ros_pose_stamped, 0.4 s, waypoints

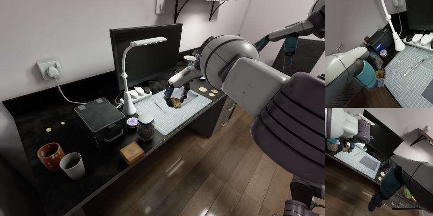R 599 47 330, 0 0 -100, 100 0 0, 119, tips 21 -14 152, 30 130 154, 6 130 155. L 826 328 146, 0 0 -100, -35 -94 0, 33, tips 22 -33 152, 30 -85 154, 6 -88 155. Camera 498 785 530, 53 -59 -61, -71 -70 6
right_pose: {position: {x: 0.5990, y: 0.0469, z: 0.3296}, orientation: {x: -0.707, y: -0.707, z: -0.001, w: 0.000}}
right_gripper: {position: 0.1190}
right_thumb: {thumb_x: 0.0213, thumb_y: -0.0135, thumb_z: 0.1519}
right_index: {index_x: 0.0300, index_y: 0.1296, index_z: 0.1536}
right_middle: {middle_x: 0.0057, middle_y: 0.1302, middle_z: 0.1545}
left_pose: {position: {x: 0.8262, y: 0.3282, z: 0.1458}, orientation: {x: 0.984, y: -0.178, z: 0.001, w: 0.001}}
left_gripper: {position: 0.0333}
left_thumb: {thumb_x: 0.0219, thumb_y: -0.0327, thumb_z: 0.1523}
left_index: {index_x: 0.0300, index_y: -0.0849, index_z: 0.1539}
left_middle: {middle_x: 0.0057, middle_y: -0.0880, middle_z: 0.1548}

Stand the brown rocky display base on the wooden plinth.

right_pose: {position: {x: 0.5992, y: 0.0474, z: 0.3294}, orientation: {x: -0.707, y: -0.707, z: 0.000, w: 0.000}}
left_pose: {position: {x: 0.8189, y: 0.4771, z: 0.1704}, orientation: {x: 0.969, y: -0.245, z: -0.002, w: -0.001}}
left_gripper: {position: 0.0188}
left_thumb: {thumb_x: 0.0220, thumb_y: -0.0411, thumb_z: 0.1505}
left_index: {index_x: 0.0298, index_y: -0.0812, index_z: 0.1531}
left_middle: {middle_x: 0.0059, middle_y: -0.0817, middle_z: 0.1527}
